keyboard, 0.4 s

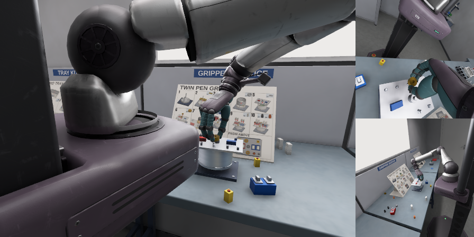R 115 179 541, 0 100 0, -85 0 -52, 19, tips 15 30 124, 23 65 125, 7 64 125, -11 43 56, -22 42 51. Base. Camera 311, 0 23 97, 100 -1 0

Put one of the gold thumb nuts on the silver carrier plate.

> a2 f5 w1 k2 q1 x15
